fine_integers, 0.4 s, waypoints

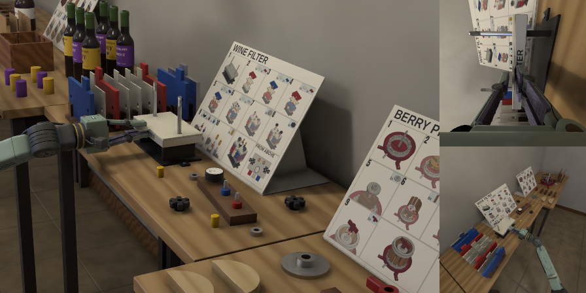R 716 -154 73, 89 45 -1, 0 0 -100, 14. Base. Camera 876 -1866 655, 3 94 -34, 100 -2 3
71620,-15418,7296,-14008,8601,-8561,1400,0,0,0

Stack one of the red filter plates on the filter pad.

70410,-15998,7296,-13900,8508,-8618,1400,-10,30,0
